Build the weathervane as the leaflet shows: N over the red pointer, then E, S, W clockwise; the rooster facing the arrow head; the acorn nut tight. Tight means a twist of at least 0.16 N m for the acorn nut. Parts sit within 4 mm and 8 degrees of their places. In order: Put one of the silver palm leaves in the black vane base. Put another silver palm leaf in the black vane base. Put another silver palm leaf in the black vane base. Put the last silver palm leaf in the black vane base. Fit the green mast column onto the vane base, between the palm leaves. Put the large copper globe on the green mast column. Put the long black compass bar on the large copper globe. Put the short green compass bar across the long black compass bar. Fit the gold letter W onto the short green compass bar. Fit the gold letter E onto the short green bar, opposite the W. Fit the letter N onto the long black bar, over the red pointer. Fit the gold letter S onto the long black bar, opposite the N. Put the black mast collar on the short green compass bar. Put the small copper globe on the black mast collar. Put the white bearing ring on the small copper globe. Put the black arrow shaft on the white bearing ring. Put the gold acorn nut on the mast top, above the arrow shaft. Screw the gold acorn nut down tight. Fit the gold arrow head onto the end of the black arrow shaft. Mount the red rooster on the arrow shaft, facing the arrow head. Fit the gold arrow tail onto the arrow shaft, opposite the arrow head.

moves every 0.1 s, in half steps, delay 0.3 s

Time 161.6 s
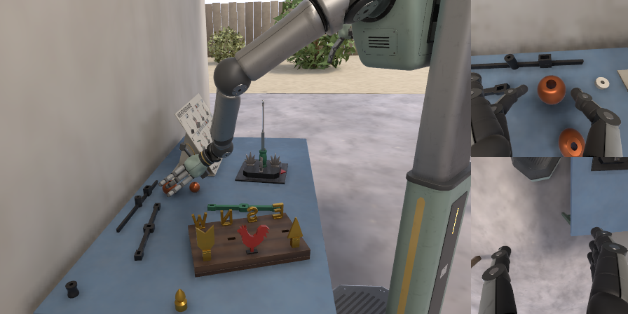C521 R621544649500600500401500516126t500425645i523574647m500574647r477574647e690459629 L438639545421560511521511597072t500545645i523398630m500456647r477399630e496535481

L500496500
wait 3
L501500498
L498504499
L497508501
L496512501m500501500r500499499
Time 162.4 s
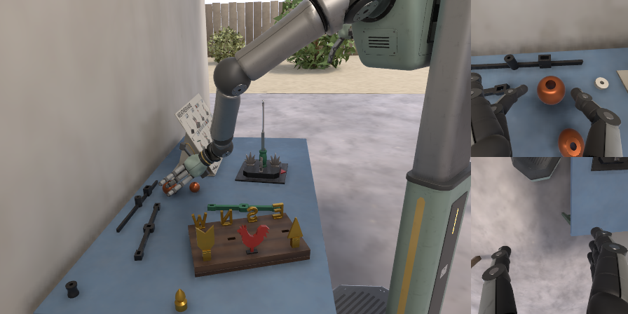C521 R621544649500600500401500516126t500425645i523574647m500574647r477574647e690459629 L438639545421560511521511597072t500545645i523398630m500456647r477399630e496535481

L494516500t500499500r500498498
L492518500
L494516500t500496500i500500501m500505500r500499499
L496514501t500499500i500499499m500501500r500498498
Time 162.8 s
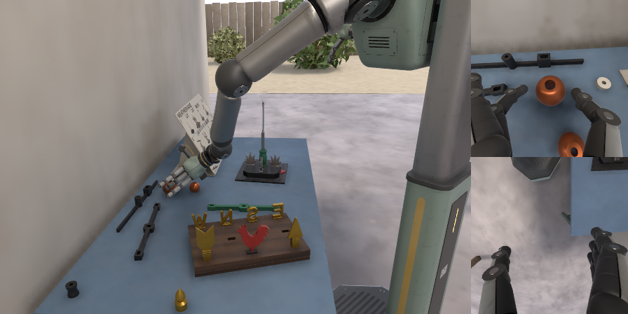C521 R621544649500600500401500516126t500425645i523574647m500574647r477574647e690459629 L437642546421560511521511597071t500545645i523398630m500457647r477399631e497537483

L496508501r500497497
hold
L500500500i500498498
L499498497i500498498
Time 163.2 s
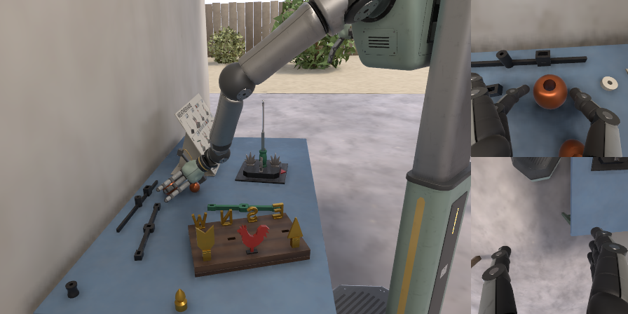C521 R621544649500600500401500516126t500425645i523574647m500574647r477574647e690459629 L435645546421560511521511597067t500543645i523400631m500459647r477400631e499540486

hold
hold
Lt500499500i500496496m500502500r500498498
Lt500495500m500505500
hold
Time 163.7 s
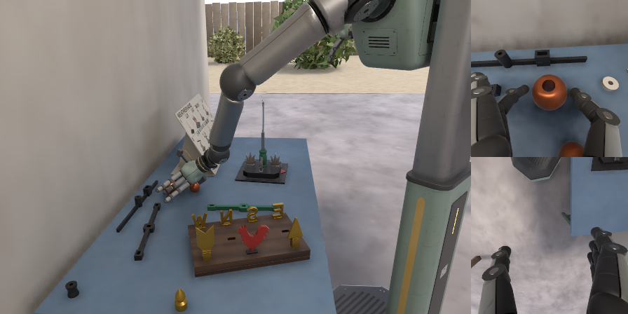C521 R621544649500600500401500516126t500425645i523574647m500574647r477574647e690459629 L435645546421560511521511597068t500544645i523402633m500458647r477400631e499540486

Lt500495500m500505500
Lt500495500m500505500
Lt500495500m500505500
Lt500495500m500505500
Lt500495500m500505500
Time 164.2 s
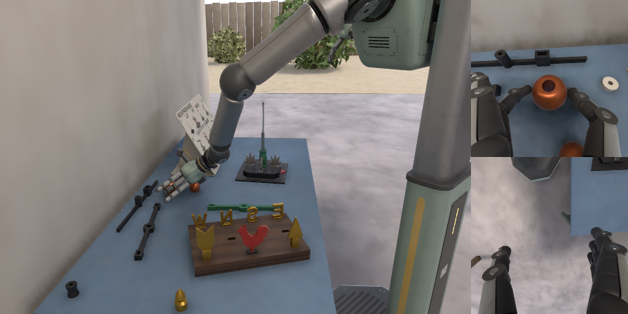C521 R621544649500600500401500516126t500425645i523574647m500574647r477574647e690459629 L435645546421560511521511597057t500539645i523402633m500464647r477400632e499540486

Lt500497499i500496496m500505499
Lt500490498i500498498m500515496r500500499
Lt500484496i500501501m500525493r500503502
Lt500482496i500504503m500527492r500505504
Lt500481495i500505504m500527492r500505504
L503498499i500505504r500503502
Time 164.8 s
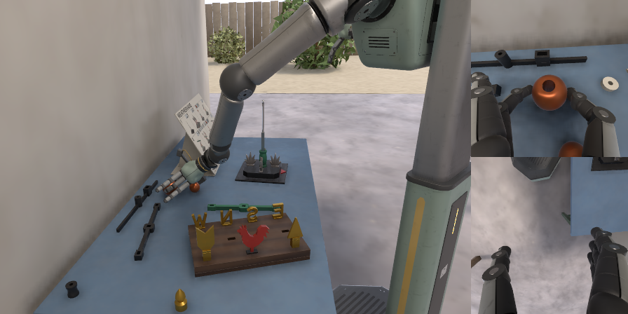C521 R621544649500600500401500516126t500425645i523574647m500574647r477574647e690459629 L435645546421560511521511597050t500535645i523403634m500467646r477402633e499540486

Li500505504r500502502
Lt500482496r500502501
hold
hold
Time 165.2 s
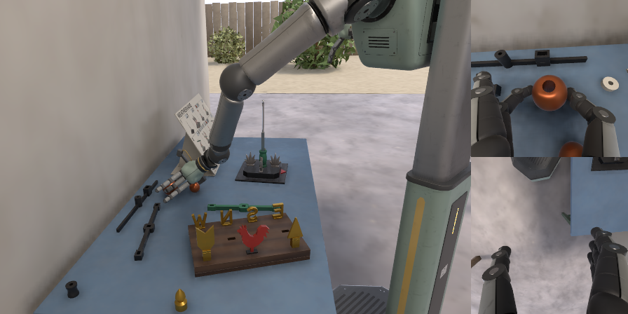C521 R621544649500600500401500516126t500425645i523574647m500574647r477574647e690459629 L435645546421560511521511597049t500534645i523408638m500468646r477409639e499540486

L501490498
L503478499
L500460500500502500500
L500446500500504500500
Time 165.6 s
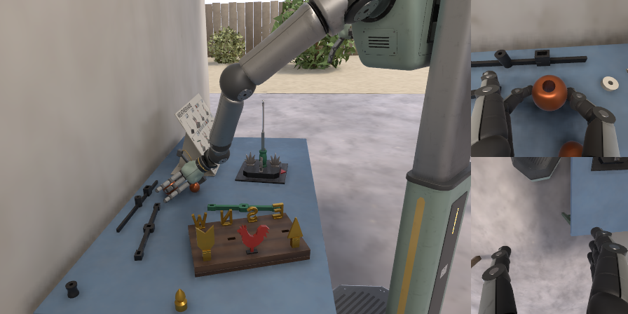C521 R621544649500600500401500516126t500425645i523574647m500574647r477574647e690459629 L435645546421560511521511597049t500534645i523412641m500468646r477415642e499539486

L499432497502504501500
L503426497500506500500
L506420500500508500500
L511422504500508500500e481462459
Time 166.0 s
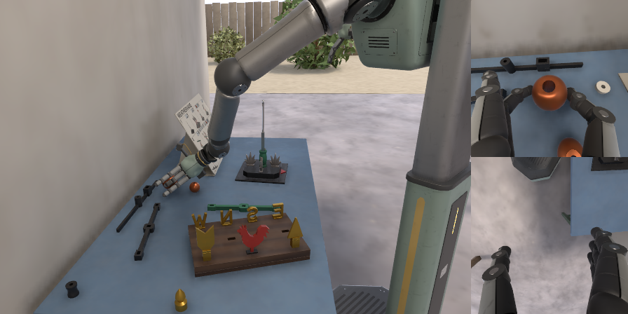C521 R621544649500600500401500516126t500425645i523574647m500574647r477574647e690459629 L435636547421560512523511597049t500534645i523413641m500468646r477415643e494532480

L520426508500508500500
L527428513500510500500
L535430517502510501500
L541434517502510501500
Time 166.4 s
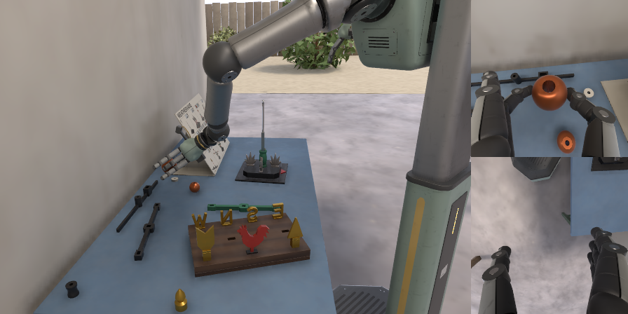C521 R621544649500600500401500517126t500425645i523574647m500574647r477574647e690459629 L437619547422560517528511595049t500534645i523413641m500468646r477415643e489523470

L547436517500512500500
L548436519500512500500
L548440519500512500500
L546442521500512500500
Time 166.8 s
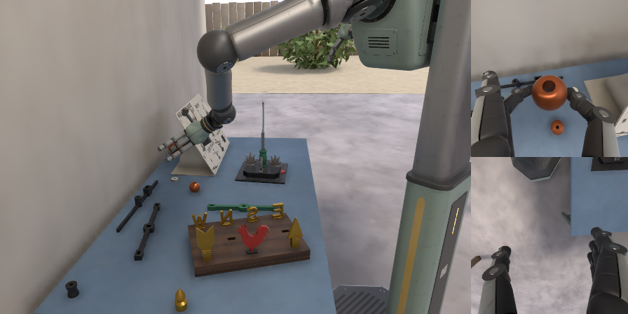C521 R621544649500600500401500516126t500425645i523574647m500574647r477574647e690459629 L445605551423560523536510593049t500534645i523413641m500468646r477415643e487516464

L546442521499510502500
L550442522500510500500
L556444524500512500500
L557448524500512500500
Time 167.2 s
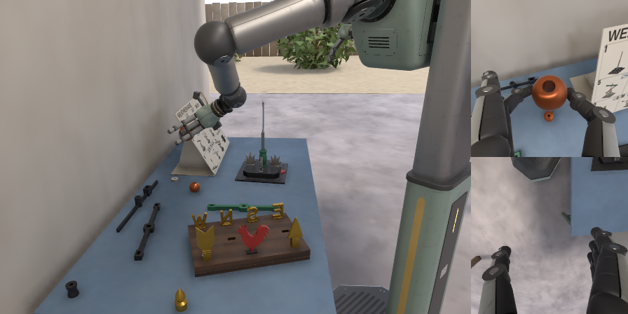C521 R621544649500600500401500516126t500425645i523574647m500574647r477574647e690459629 L455592556426560530544510589049t500534645i523413641m500468646r477415643e486513461

L559454527500510500500
L561458527500510500500
L561462527500510500500
L561466527500510500500
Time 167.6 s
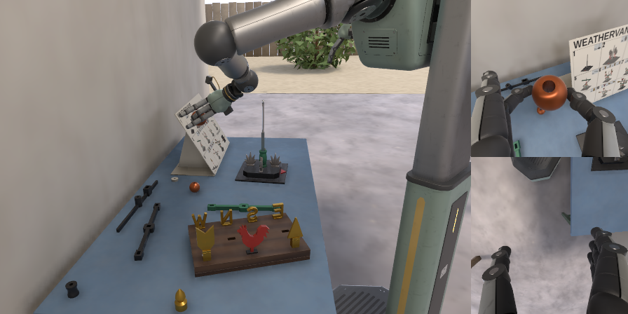C521 R621544649500600500401500516126t500425645i523574647m500574647r477574647e690459629 L467580562429560536552510585049t500534645i523413641m500468646r477415643e487516462

L561470527500508500500
L557476524499506502500
L560478523499506502500e604628528
L566476525499506502500e588590521
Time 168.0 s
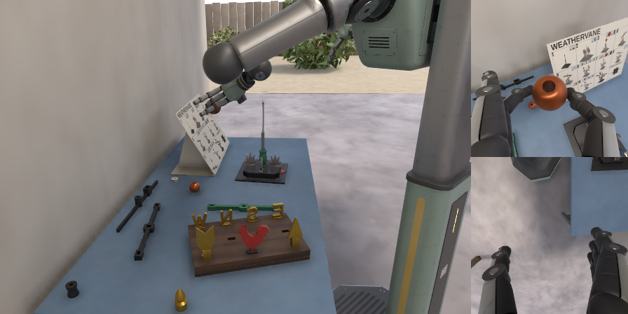C521 R621544649500600500401500517126t500425645i523574647m500574647r477574647e690459629 L481572568432560542559510580049t500534645i523413641m500468646r477415643e496536469

L569476526500506500500e570562530
L570474530502508501500e557542541
L570476532502508501500
L570480530500508500500
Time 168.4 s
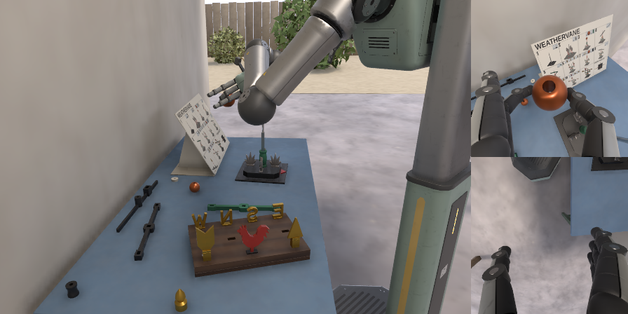C521 R621544649500600500401500516126t500425645i523574647m500574647r477574647e690459629 L494568574434560545563511577048t500534645i523413641m500468646r477415643e517558475

L569486528499508502500
L569492528501506503500
L563502528
L554510527
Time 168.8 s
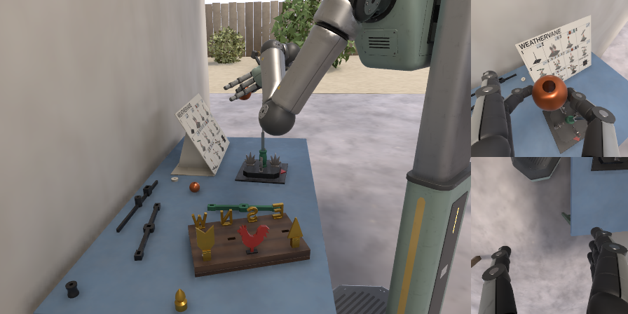C521 R621545649500600500401500516126t500425645i523574647m500574647r477574647e690459629 L510564581437560549567510573048t500534645i523413641m500468646r477415643e528565484

L540510521501502498500
L526506512
L513502504
hold
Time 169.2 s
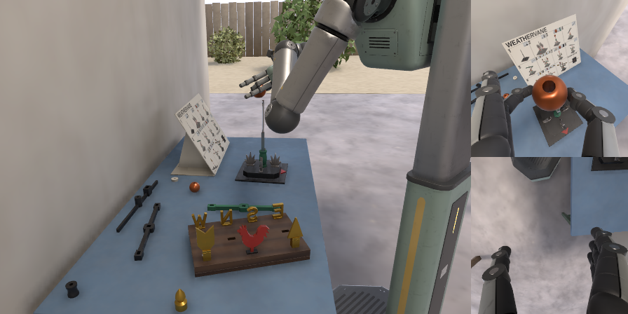C521 R621544649500600500401500516126t500425645i523574647m500574647r477574647e690459629 L523565588437559551569511572048t500534645i523413641m500468646r477415643e530565492

hold
hold
L501498498
hold
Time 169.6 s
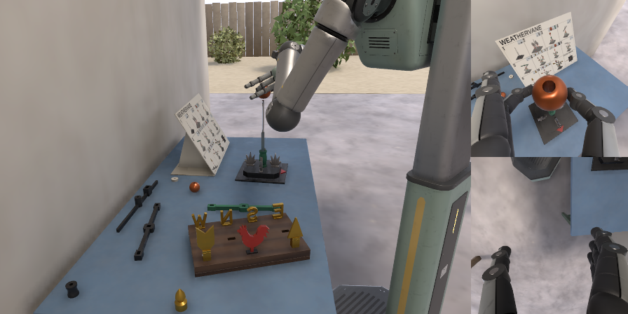C521 R621544649500600500401500516126t500425645i523574647m500574647r477574647e690459629 L525565590438560551569510572048t500534645i523413641m500468646r477415643e531565493

hold
L499500496
L499502496
L497506495
L497510497
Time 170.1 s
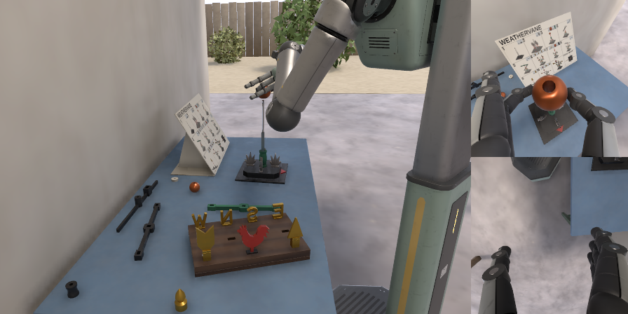C521 R621545649500600500401500516126t500425645i523574647m500574647r477574647e690459629 L525566590438560551569510571048t500534645i523413641m500468646r477415643e531565494

L499516497
L501518498
L501520498
L501526496e470482501
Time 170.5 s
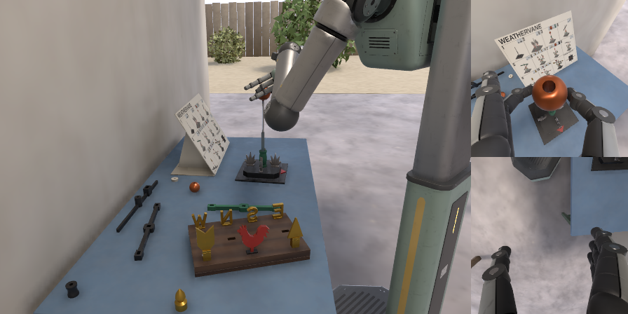C521 R621544649500600500401500516126t500425645i523574647m500574647r477574647e690459629 L525568590438560551569510571048t500534645i523413641m500468646r477415643e528563493

L501526496e462476501
L499526496e464476501
L497526495e474480504
L499526496e477482507
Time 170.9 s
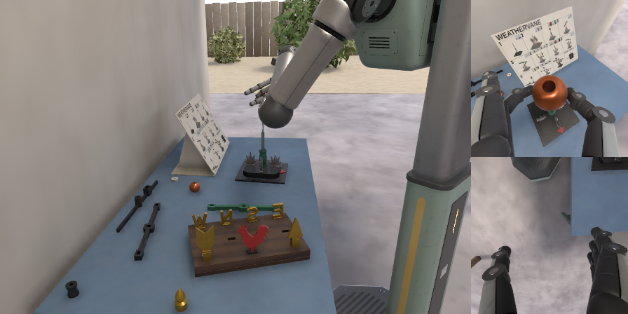C521 R621544649500600500401500516126t500425645i523574647m500574647r477574647e690459629 L525573590438560551569510571048t500534645i523413641m500468646r477415643e522560493

L501526496e474478511
L501526496e471474512
L501526498e471472514
L499526497e472474514
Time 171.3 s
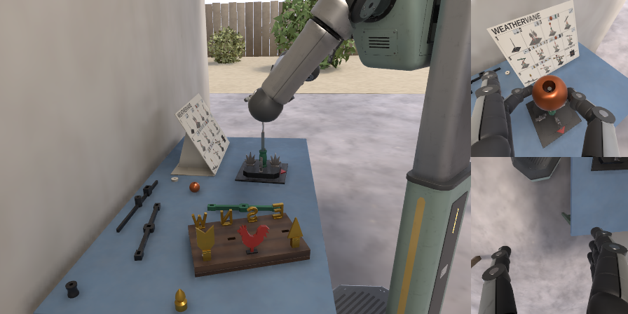C521 R621545649500600500401500516126t500425645i523574647m500574647r477574647e690459629 L525579590438560551569510572048t500534645i523413641m500468646r477415643e516555494

L499526497e478474518
L499526497e483476520
L501526498e485478521
L501524498e487480521
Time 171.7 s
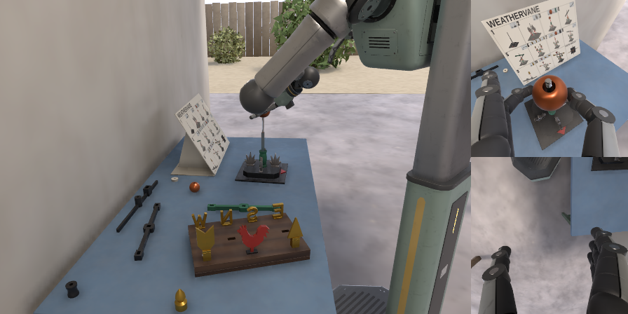C521 R621545649500600500401500517126t500425645i523574647m500574647r477574647e690459629 L525586590438560551569510572048t500534645i523413641m500468646r477415643e511550497

L501524498e487476523
L501524498e488476524
L501522498e490476524
L501520496e493478523
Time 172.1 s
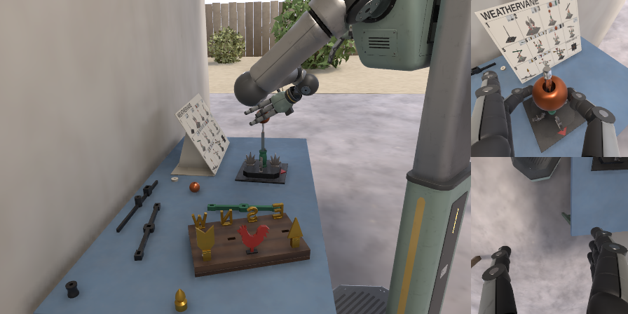C521 R621545649500600500401500516126t500425645i523574647m500574647r477574647e690459629 L525592590438560551569510572048t500534645i523413641m500468646r477415643e508545502

L499518496e494480519
L499512496e495484515
L499506496e496488511
L501504496e498492508
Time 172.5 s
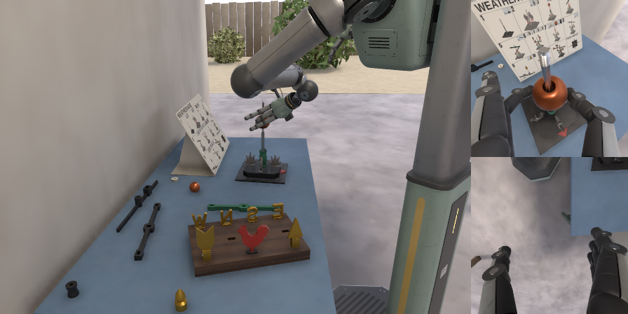C521 R621544649500600500401500516126t500425645i523574647m500574647r477574647e690459628 L525597590438560551569510571048t500534645i523413641m500468646r477415643e506541506

Le499496504
hold
hold
hold
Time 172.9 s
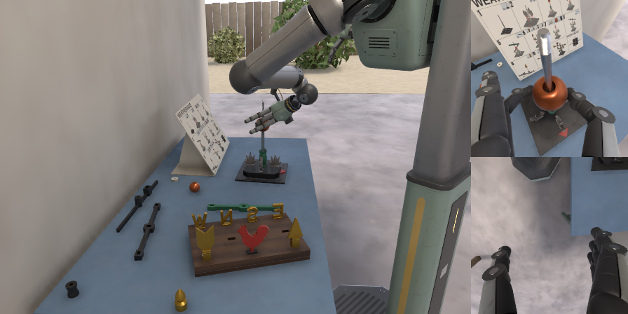C521 R621545649500600500401500516126t500425645i523574647m500574647r477574647e690460628 L525599590438560551569510571048t500534645i523413641m500468646r477415643e505540507

hold
hold
hold
L499496496
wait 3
L501500498
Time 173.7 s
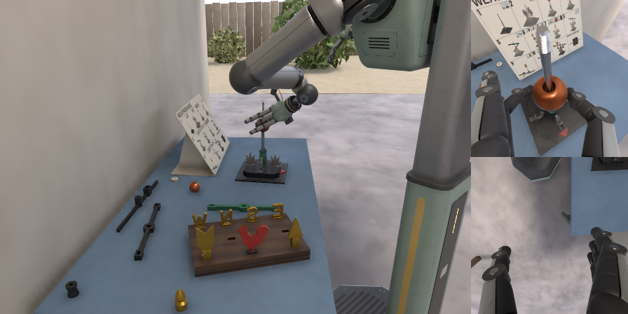C521 R621544649500600500401500516126t500425645i523574647m500574647r477574647e690459628 L525599590438560551569510571048t500534645i523413641m500468646r477415643e505540507

L501502498
L501504498
L501504496
L501504496
L501504496
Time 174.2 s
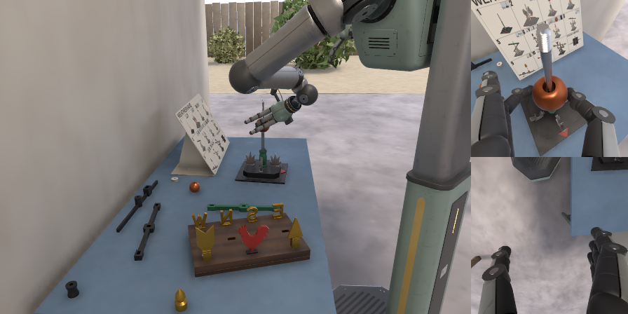C521 R621544649500600500401500516126t500425645i523574647m500574647r477574647e690459628 L525600590438560551569510571048t500534645i523413641m500468646r477415643e505539508

L501504496
L501504496
L501504498
L501506498
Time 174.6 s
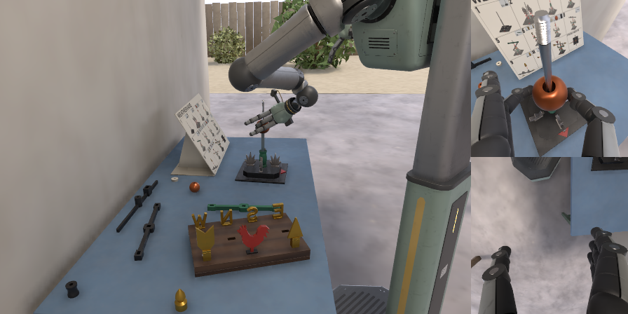C521 R621544649500600500401500516126t500425645i523574647m500574647r477574647e690459628 L525601590438560551569510571048t500534645i523413641m500468646r477415643e505538509

L501508496
L499508496
L499508497
L501510498
